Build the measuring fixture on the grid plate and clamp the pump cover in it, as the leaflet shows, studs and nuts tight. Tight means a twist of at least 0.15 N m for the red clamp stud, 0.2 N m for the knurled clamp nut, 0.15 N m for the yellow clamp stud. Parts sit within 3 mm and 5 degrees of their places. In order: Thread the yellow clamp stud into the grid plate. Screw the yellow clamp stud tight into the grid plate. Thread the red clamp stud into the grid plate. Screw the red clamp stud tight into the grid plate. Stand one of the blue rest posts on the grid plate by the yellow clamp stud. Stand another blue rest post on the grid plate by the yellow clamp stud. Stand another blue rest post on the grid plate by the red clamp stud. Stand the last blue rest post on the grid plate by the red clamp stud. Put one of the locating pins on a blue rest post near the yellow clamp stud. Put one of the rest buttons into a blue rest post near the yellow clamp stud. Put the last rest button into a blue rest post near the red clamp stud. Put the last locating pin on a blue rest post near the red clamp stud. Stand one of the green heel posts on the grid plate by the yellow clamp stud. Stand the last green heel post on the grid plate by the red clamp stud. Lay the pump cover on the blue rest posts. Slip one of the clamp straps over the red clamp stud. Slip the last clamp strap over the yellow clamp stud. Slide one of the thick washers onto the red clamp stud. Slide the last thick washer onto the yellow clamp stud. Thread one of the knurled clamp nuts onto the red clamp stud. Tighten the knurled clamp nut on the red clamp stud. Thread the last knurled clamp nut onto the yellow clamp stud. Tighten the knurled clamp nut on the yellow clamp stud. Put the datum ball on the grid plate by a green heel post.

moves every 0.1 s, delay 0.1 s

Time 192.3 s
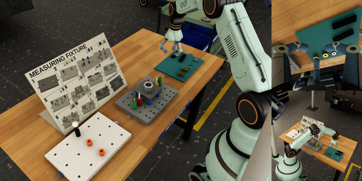C543 R550671514500600500600500493047t500468633i527516632m473515633e571570437

R519512538501542500500
R520517541501535499500
R520525539500519500500
R518531534501507500500
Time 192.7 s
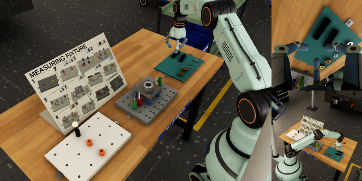C543 R560679532500600499580500440047t500468633i527516632m473516633e576593450

R511531521
R504526509501499500500
R500516503
R499507502
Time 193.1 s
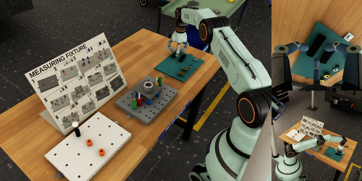C543 R563689538500600500579500439047t500468633i527516632m473516633e578606455

R500503501
R500501500
hold
hold
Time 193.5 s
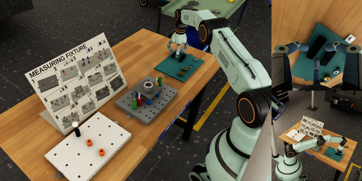C543 R563690538500600500579500439047t500468633i527516632m473516633e578607455

hold
R500505499
R500509499500501500500
R500509499
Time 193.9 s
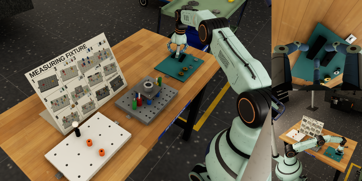C543 R563692538500600500579500439047t500468633i527516632m473516633e578608455

R500505500
R500503500
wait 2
Rt500504500i496497500m504498500
R500500501
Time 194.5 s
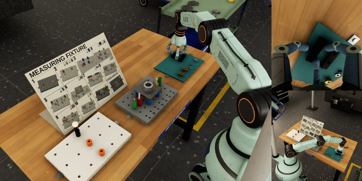C543 R563694538500600500579500439047t500468633i527516632m473516633e578609455

Rm504498500
Rt500506500i496498500m504498500
Rt500506500i496498500m504497500
Ri496498500m504497500
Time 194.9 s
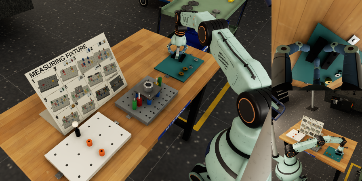C543 R563694538500600500579500439036t500474633i523513632m477513633e578609455

Rt500503500i496497500m504497500
Rt500498500i501500500m505497500
Rt500499499i499499499m501499499
Rt500502498i496497498m503498498
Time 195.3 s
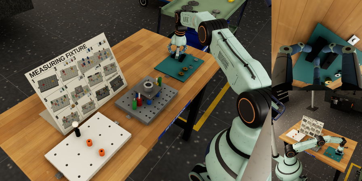C543 R563694538500600500579500439030t500476633i520512633m481512633e578609455

Rt500506497i493496496m504497496
Ri495496497
R500500500t500506498i496496498m504496498
R500499500
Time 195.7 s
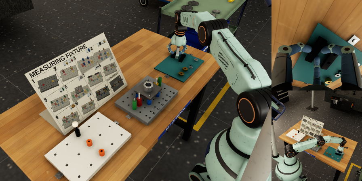C543 R563694538500600500579500439026t500477632i516511631m484511631e578609455

R500493500i498496499m502496499
R499485498
R495472490
R489463481500498500500
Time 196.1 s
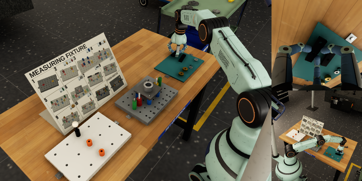C543 R563690537500600500579500439025t500477633i516511632m484511632e578607455

R482465470500490500500t500506497i499495498m501495498
R477474461499481499500
R474481454499471499500
R473486452499462499500
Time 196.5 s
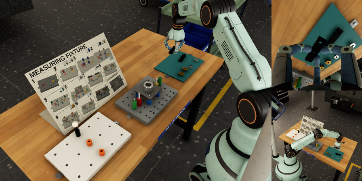C543 R553676521500600500592500462025t500477633i516511631m484510632e572579443

R474490452499458500500
R475492454499456500500
R477493457500455499500
R478493459500455499500
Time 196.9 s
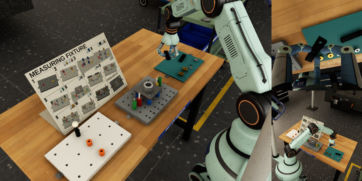C543 R542672501501600501597499525025t500477633i516511631m484510632e567565430

R477494460499454500500i500495499m500495499
R478494462499455500500
R479494462500455499500
R479494462500455499500
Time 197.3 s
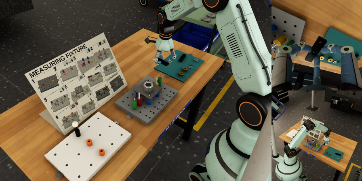C543 R533670486501600502565498576025t500477633i516511632m484510632e564558422

R479494462499456500500
R478494460499455500500
R477493459500455500500
R477492458500455500500
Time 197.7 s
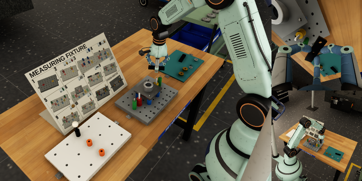C543 R522667467500600503494497600025t500477633i516510632m484510632e561550409

R476492456500456500500
R475492454500458500500
R473492452499460501500
R473493452499467501500
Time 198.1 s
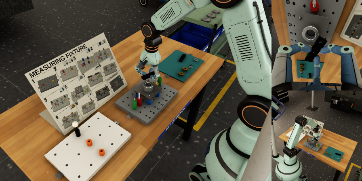C543 R513664450498600504442496581025t500477633i516510632m484510632e560546401

R473497452499479500500
R476504457499492500500
R483513471
R491519484
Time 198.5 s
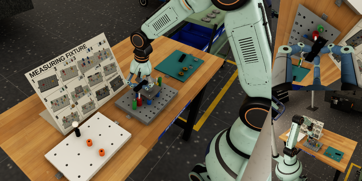C543 R501665429497600503422496563025t500477633i516510632m484510632e556544393

R496516494
R498508499
R500503500500500500500
hold
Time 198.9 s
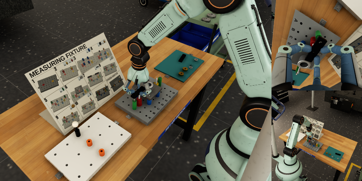C543 R500670428497600502422496563025t500477633i516510632m484510632e554546394

hold
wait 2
R501500500499499501500
R501501501
R501503501
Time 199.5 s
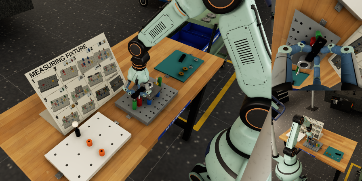C543 R500670428497600502422496562025t500477633i516510632m484510632e554546394

R500505500
R500505499
R501504500
R501504500
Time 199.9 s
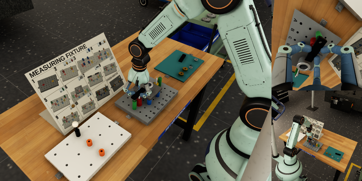C543 R500672428496600501422496562025t500477633i516510632m484510632e553547395

R500505500
R500505500
R500504500
R500504500
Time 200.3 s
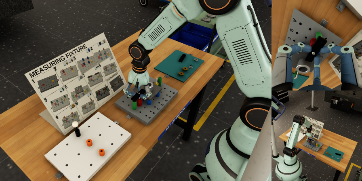C543 R500674428496600501422496562025t500477633i516510632m484510632e552548395

R500505500
R500505500
R500505500
R500505500
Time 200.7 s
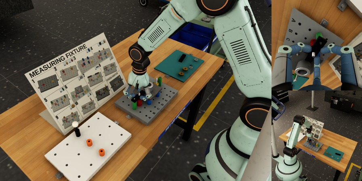C543 R500677428496600501422496562025t500477633i516510632m484510632e551549396

R500503500
R500500500
hold
R500500500
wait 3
R500499500t500506496i499496498m500497499
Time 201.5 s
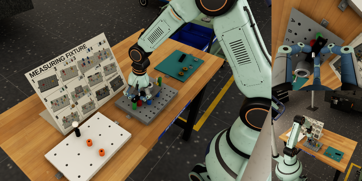C543 R500677428496600501422496562025t500477633i516510632m484510632e551549396

Rt500503498i500498499m500498499
R500498500t500499500i501500500m499500500
R500496500t500497500i502501500m498501500
R501489502t500495500i504502500m496502500
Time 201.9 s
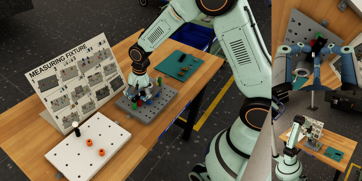C543 R500677428496600501422496562027t500475633i517511632m483511632e551549396

R504482506t500491500i510505500m490505500
R513479518t500494500
R521482531500499500500t500497500i507503501
R526490539
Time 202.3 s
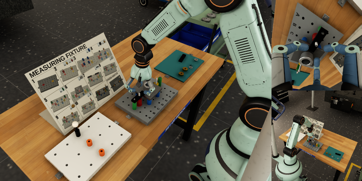C543 R505668435496600501421496562046t500467633i526515632m474515632e557545396

R528497543500498499500t500501500
R528502543500498499500m499500501
R528504542500498499500
R529505542500498499500
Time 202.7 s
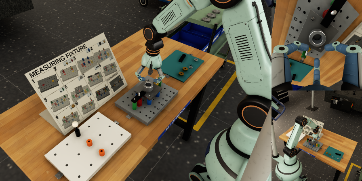C543 R518668454496600500420497560047t500468633i527516633m473516633e561547404

R530506544501497499500
R530506544501497499500
R529505543500497499500
R528505543500497499500
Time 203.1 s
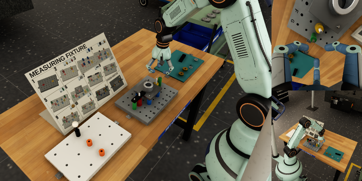C543 R529670470497600500417498556047t500468633i527516633m472516633e563550411

R528506542501497499500
R528507542501498499500
R529507543501498499500
R529506544501497499500
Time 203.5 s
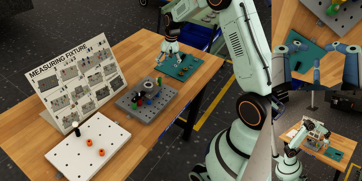C543 R544673491498600500415499553047t500468633i527516633m472516633e568559425

R529506544500497499500
R529506544500498499500
R528506543501498499500
R528508543
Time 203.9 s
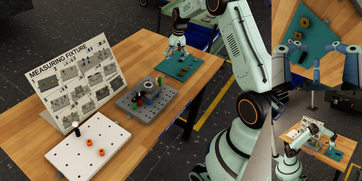C543 R555675507499600499413500550047t500468633i527516633m472516633e572566434

R528511542501499500500
R526518539
R523524534
R516527523
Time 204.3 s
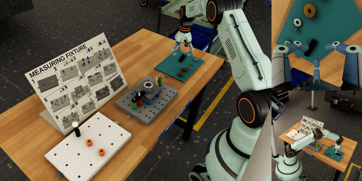C543 R567682525499600499412500548047t500468633i527516633m472516633e578581445

R507524511
R501516503
R500509501
hold
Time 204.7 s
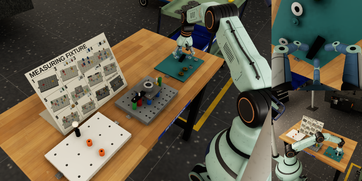C543 R570691529499600500412500548047t500468633i527516633m472516633e580592451

R500501500
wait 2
R500505500500499500500
R500509500
R500508500500499499500
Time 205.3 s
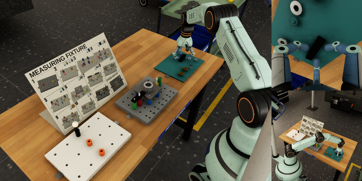C543 R570692529499600500412500548047t500468633i527516633m472516633e580593451

R500505500
R500502500500500500500
hold
hold
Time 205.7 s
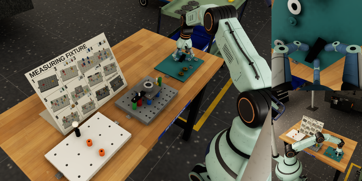C543 R570694529500600500412500547047t500468633i527516632m473516633e580594451

Rt500504500i496498500m504498500
R500501499
Ri496498500m504498500
Rt500506500i496498500m504498500
Ri496498500m504498500
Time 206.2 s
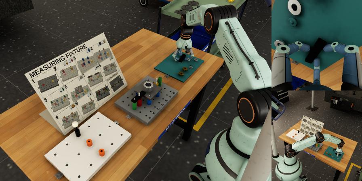C543 R570694529500600500412500547039t500472633i523514632m476514632e580594451

Ri496498500m504498500
Rt500503500i496497500m504498500
Rt500498500i496497500m499500500
Rt500499500i500499500m500499500
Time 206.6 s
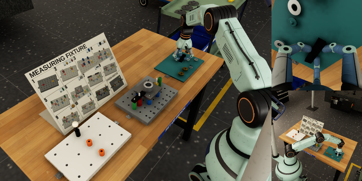C543 R570694529500600500412500547030t500477633i519512633m480512632e580594451

Rt500501499i498498499m502498499
Rt500504498i497497497m506496497
Rt500505498i495497497m506496497
Rt500506498i495497497m505496497
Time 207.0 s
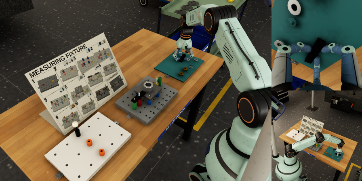C543 R570694529500600500412500547028t500476632i518511632m481511632e580594451

R500499500i496497498m503496498
R499493500t500505498i498496499
R498486498
R493476490
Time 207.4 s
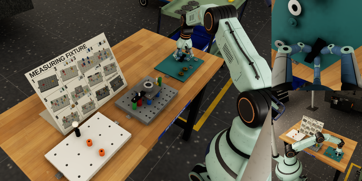C543 R570692529500600500412500547025t500477632i515511631m484511631e580591451

R488469480
R481467469500501500500
R477473462500502500500i499495498m501495498
R474479458500503501500
